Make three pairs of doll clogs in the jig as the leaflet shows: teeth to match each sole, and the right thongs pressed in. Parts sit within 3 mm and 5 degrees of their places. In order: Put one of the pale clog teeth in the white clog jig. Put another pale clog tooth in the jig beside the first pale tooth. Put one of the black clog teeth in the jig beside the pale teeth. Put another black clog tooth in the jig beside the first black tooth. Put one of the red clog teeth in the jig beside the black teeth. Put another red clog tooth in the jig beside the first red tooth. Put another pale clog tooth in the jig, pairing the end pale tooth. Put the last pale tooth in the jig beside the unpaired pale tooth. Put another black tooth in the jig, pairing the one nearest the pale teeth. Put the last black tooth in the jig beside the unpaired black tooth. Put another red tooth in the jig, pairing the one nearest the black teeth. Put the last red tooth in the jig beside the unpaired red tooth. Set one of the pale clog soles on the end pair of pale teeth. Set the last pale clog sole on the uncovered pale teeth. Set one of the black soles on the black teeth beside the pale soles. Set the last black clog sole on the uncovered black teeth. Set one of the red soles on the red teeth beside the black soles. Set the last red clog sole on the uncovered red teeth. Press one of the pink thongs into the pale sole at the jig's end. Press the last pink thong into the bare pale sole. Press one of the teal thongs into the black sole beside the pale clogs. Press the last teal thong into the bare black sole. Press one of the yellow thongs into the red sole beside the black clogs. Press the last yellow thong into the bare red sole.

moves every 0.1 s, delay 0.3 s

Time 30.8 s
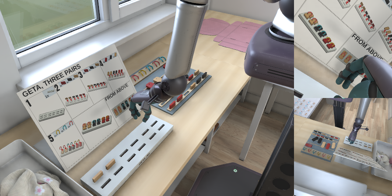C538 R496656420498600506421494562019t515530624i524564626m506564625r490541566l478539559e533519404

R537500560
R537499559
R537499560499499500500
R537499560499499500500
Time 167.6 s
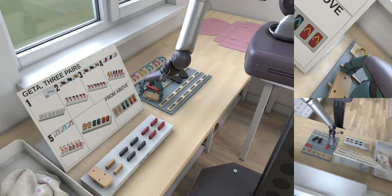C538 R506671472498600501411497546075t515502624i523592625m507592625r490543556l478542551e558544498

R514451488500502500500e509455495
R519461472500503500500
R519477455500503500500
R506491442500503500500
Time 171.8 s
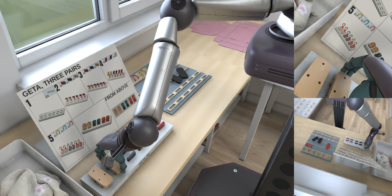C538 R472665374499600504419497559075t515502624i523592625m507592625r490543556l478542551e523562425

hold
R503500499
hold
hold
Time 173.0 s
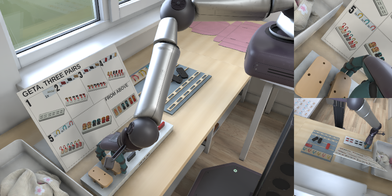C538 R473665373499600504419497559079t515499624i523593625m507593625r490543556l478542551e523562424

R513468525502485503500t500516501i500490501m499491500r500499505l500499504
R521476540503481506500t500508500i500491500m500492500r500500503l500500502
R527484553503480508500t500499500i500501500m500499500e507469552
R532491561504480509500t500503500i500498500m500497500r500500501l500500501e511472556
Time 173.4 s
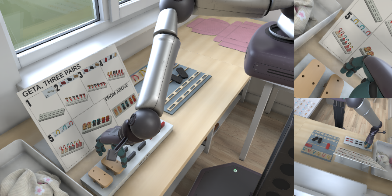C538 R474658377498600505415496552068t515506625i524589626m507590625r490540564l479539558e522555431

R534494563503480509500t500502500i500496500m500495500r500500501l500500501e514476554
R534495563503480509500t500502499i500497499m500495500e518479554
R533496563503480509500t500501499i500497499m500495500e521481553
R533496563503480510500t500501500m500498500e525485555
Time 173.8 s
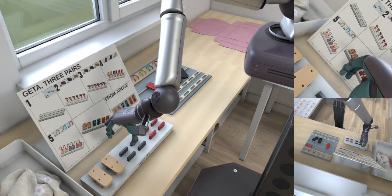C538 R481653392488599507407486533062t515509625i524586626m506587625r490541565l479540559e524547444

R533495564503480510500t500508500i500496500m500496499r500500499l500500499e529486555
R534496564503480510500t500502500i500498500m500499500r500499500l501500500e533489555
R534497563504480509500t500507499i500496500m500496499r500500499l500500499e537489555
R534499563504480508500t500498500i500500501m500501500r500500501l500500501e541490553
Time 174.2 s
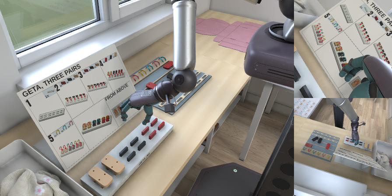C538 R492652416474596506404474508053t515513625i523582625m506581625r490541566l478539559e533539466

R533499563504480507500m500501500e544487549
R532500564504480502500i500501500
R532500564506479497500t500498500
R531501564507479494500
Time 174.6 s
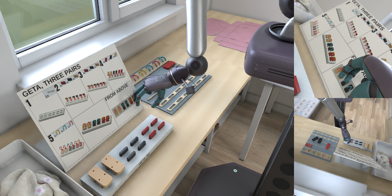C538 R502651436464593504408465485050t515515624i524580626m506580625r490540566l478539560e545535484

R532502564508480492500
R531503564508480492500
R531503565508480491500
R531503564509480491500
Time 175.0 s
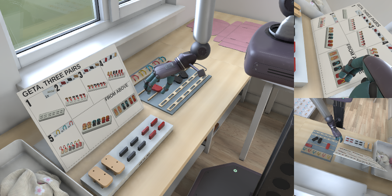C538 R511651455466594502412469465052t515513624i523580625m506580625r490540566l478539560e556528491

R531503564509480491500
R531504563509480491500
R531505562508480491500
R529506560508480491500
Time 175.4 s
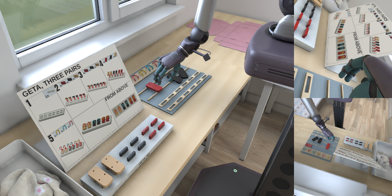C538 R521652476474597504420481443052t515513624i523580625m506580625r490540566l478539560e566521496

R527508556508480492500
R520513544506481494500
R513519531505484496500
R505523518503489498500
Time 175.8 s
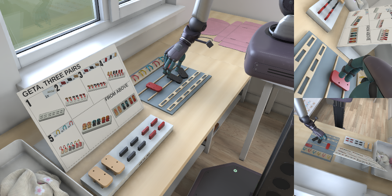C538 R532655499483598509436496424052t515513624i523580625m506580625r490540566l478539560e564520494

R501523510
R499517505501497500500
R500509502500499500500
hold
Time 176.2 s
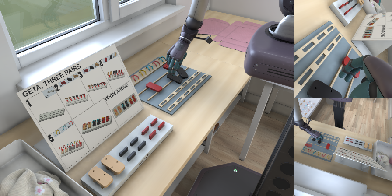C538 R535661507485598511447501415052t515513624i523580625m506580625r490540566l478539560e562526495

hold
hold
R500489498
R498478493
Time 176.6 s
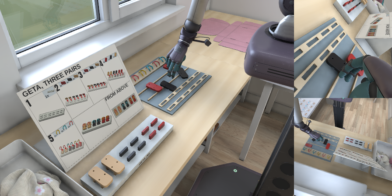C538 R535664508485598511449501414052t515513624i523580625m506580625r490540566l478539560e561531496

R494471479499501500500
R489473463498502499500
R487486454497502499500
R487500455497502498500e491493490
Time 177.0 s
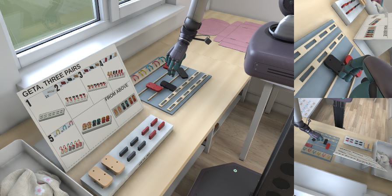C538 R534659507485598511448501414052t515513624i523580625m506580625r490540566l478539560e560526494

R490514466
R492521479
R494525489
R496524496
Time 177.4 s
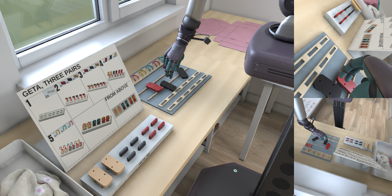C538 R530657493487599508446500416052t515513624i523580625m506580625r490540566l478539560e558521490

R497517498
hold
hold
R501500500
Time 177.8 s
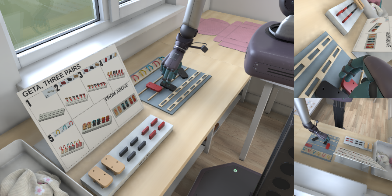C538 R528664490487599508446499416052t515513624i523580625m506580625r490540566l478539560e556527491

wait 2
R501506501
R500511502500501501500
R500514503
R499513502
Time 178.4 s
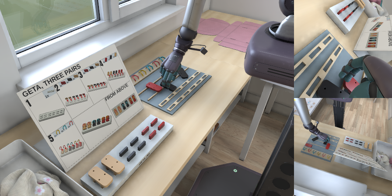C538 R528666490487599508446499416052t515513624i523580625m506580625r490540566l478539560e555529492

R499511502
R500509501
R500506501
hold
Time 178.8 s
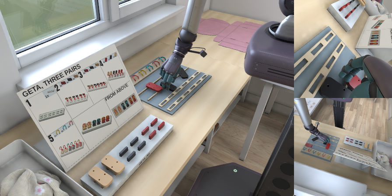C538 R527669491486599508445499416052t515513624i523580625m506580625r490540566l478539560e555533493

hold
Rt500505500i500495500m500495500
hold
Rt500505500i500495500
